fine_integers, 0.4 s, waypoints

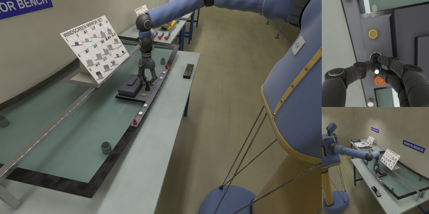R 743 -410 103, 0 0 -100, 96 -27 0, 8, tips 0 -18 176, 15 15 179, -15 12 178. Base. Camera 444 540 701, 17 -76 -63, -98 -22 0
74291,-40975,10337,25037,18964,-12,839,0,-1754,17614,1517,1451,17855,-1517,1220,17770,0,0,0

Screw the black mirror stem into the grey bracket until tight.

74315,-40988,10362,25024,18975,-58,991,0,-1943,17620,1517,1569,17842,-1517,1355,17766,-1,0,2
